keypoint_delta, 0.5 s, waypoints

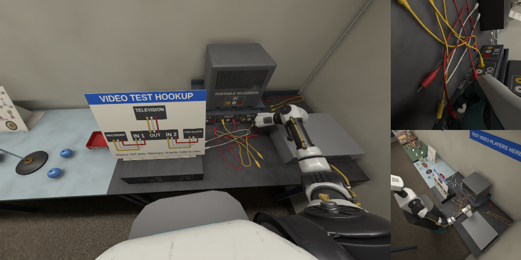R 375 609 512, 11 76 64, -98 18 -5, 1, tips 16 35 124, 16 58 126, 6 45 66, -10 42 58, -22 41 53. Base. Head -9 52. Camera 661, 0 80 60, 100 0 0

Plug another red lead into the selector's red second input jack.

R501498506495500500504498501t500506498i501492498m500500500r500501499l500500500 B500500500
